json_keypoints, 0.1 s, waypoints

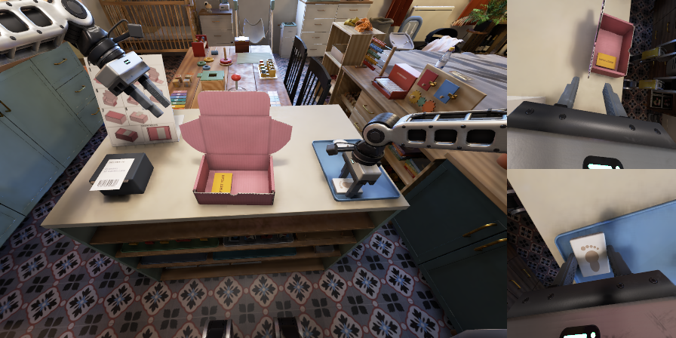R 446 -301 18, 0 0 -100, 100 -2 0, 54. L 556 222 229, -9 -54 -84, -100 5 7, 45. Base. Camera 118 -2 477, 66 -2 -75, -3 -100 0
{"right": {"points": [445.9, -300.9, 138.4, 409.2, -300.4, 18.2, 483.4, -302.1, 18.5]}, "left": {"points": [566.6, 287.5, 329.1, 524.0, 224.0, 231.2, 588.3, 221.0, 226.4]}, "base": [0.0, 0.0, 0.000]}

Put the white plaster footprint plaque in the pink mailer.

{"right": {"points": [446.8, -295.2, 181.1, 416.0, -295.3, 61.1, 477.1, -295.8, 61.0]}, "left": {"points": [566.2, 287.6, 329.4, 523.7, 223.9, 231.5, 588.5, 221.4, 226.6]}, "base": [0.0, 0.1, 0.000]}
